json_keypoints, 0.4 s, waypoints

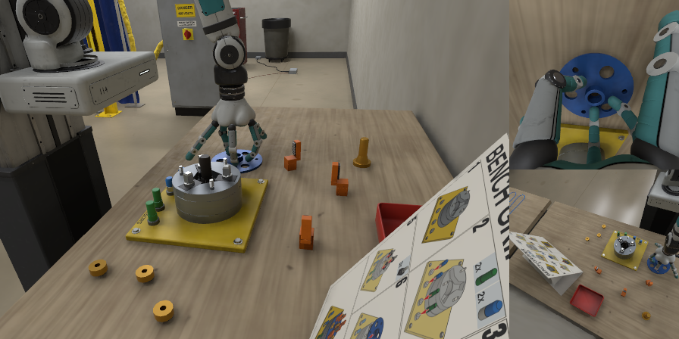R 409 80 20, 0 -1 -100, 71 -71 1, 48, tips 0 -32 146, 112 -36 130, 19 26 146, -19 26 146, -112 -36 130. Base. Camera 626 -697 392, -19 87 -46, 98 20 -4
{"arm": {"points": [409.3, 81.3, 140.5, 385.2, 104.4, 20.2, 433.4, 56.1, 20.7], "thumb": [0.0, -32.1, 146.2], "index": [111.6, -36.4, 130.2], "middle": [19.2, 26.1, 146.2], "ring": [-18.6, 25.8, 145.9], "little": [-111.6, -36.2, 130.2]}, "base": [0.0, 0.0, 0.000]}

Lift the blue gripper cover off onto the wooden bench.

{"arm": {"points": [409.6, 81.0, 142.5, 382.6, 106.5, 22.4, 436.0, 54.0, 22.6], "thumb": [0.0, -36.5, 147.1], "index": [113.2, -37.0, 129.4], "middle": [20.9, 28.2, 147.0], "ring": [-20.5, 28.1, 146.3], "little": [-113.2, -36.6, 128.8]}, "base": [-0.2, -0.3, 0.000]}
